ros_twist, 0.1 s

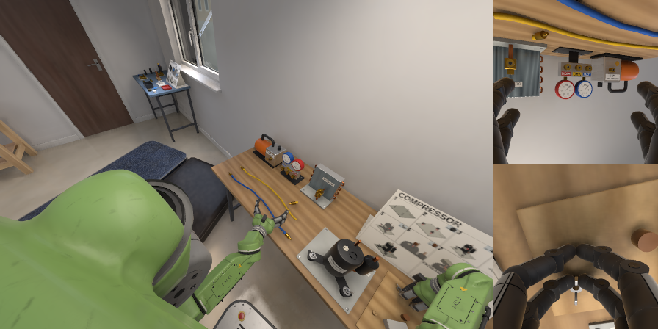R 561 -382 19, 0 0 -100, -91 42 0, 0, tips 18 -7 147, 18 8 147, -18 9 147, -18 -9 147. L 503 214 123, 93 17 -31, -18 98 -1, 126, tips 18 71 147, 18 -71 147, -18 -71 147, -18 71 146. Base. Camera 98 50 825, 57 44 -69, 61 -79 0

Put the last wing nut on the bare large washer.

right_twist: {linear: {x: 0.010, y: 0.020, z: 0.070}, angular: {x: 0.00, y: 0.00, z: 0.17}}
right_gripper: {position: 0.000}
right_thumb: {thumb_x: 0.000, thumb_y: -0.015, thumb_z: -0.011}
right_index: {index_x: 0.000, index_y: 0.008, index_z: -0.019}
right_middle: {middle_x: 0.000, middle_y: 0.012, middle_z: -0.018}
right_ring: {ring_x: 0.000, ring_y: -0.012, ring_z: -0.018}
left_twist: {linear: {x: 0.000, y: 0.000, z: 0.000}, angular: {x: 0.00, y: 0.00, z: 0.00}}
left_gripper: {position: 0.125}
left_thumb: {thumb_x: 0.000, thumb_y: 0.000, thumb_z: 0.000}
left_index: {index_x: 0.000, index_y: 0.000, index_z: 0.000}
left_middle: {middle_x: 0.000, middle_y: 0.000, middle_z: 0.000}
left_ring: {ring_x: 0.000, ring_y: 0.000, ring_z: 0.000}
cmd_vel: {linear: {x: 0.000, y: 0.000}, angular: {z: 0.00}}
